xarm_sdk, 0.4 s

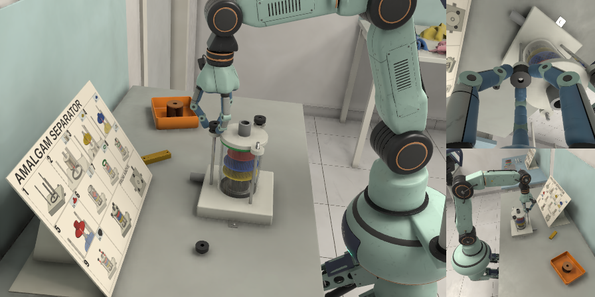R 442 42 208, 0 0 -100, -99 11 0, 27, tips 0 -21 147, 18 10 147, -20 11 147. Base. Camera 488 968 685, -6 -86 -51, -100 3 7
arm.set_servo_cartesian([442.4, 42.3, 208.3, -180.0, 0.0, -96.1])
arm.set_gripper_position(160)
arm.move_thumb(0.0, -20.5, 147.0)
arm.move_index(18.0, 10.3, 147.2)
arm.move_middle(-19.7, 11.4, 146.9)
base.move(0.0, 0.0, 0.0)

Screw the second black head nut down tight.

arm.set_servo_cartesian([442.1, 42.1, 208.4, -180.0, 0.0, -110.3])
arm.set_gripper_position(53)
arm.move_thumb(0.0, -8.3, 141.8)
arm.move_index(2.7, 1.4, 139.3)
arm.move_middle(-4.7, 2.8, 139.9)
base.move(0.2, -0.1, 0.0)
